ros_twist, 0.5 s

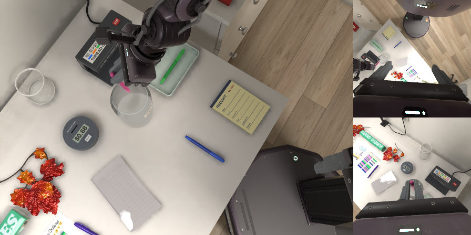R 531 -406 1061, 55 -2 -84, -3 -100 0, 11. L 301 -61 1415, 0 0 -100, 0 100 0, 110. Camera 459 -120 1774, -5 -23 -97, -98 21 0

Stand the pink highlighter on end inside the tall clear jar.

right_twist: {linear: {x: 0.022, y: -0.001, z: -0.194}, angular: {x: 0.00, y: 0.00, z: 0.00}}
right_gripper: {position: 0.000}
left_twist: {linear: {x: 0.000, y: 0.000, z: 0.000}, angular: {x: 0.00, y: 0.00, z: 0.00}}
left_gripper: {position: 0.110}
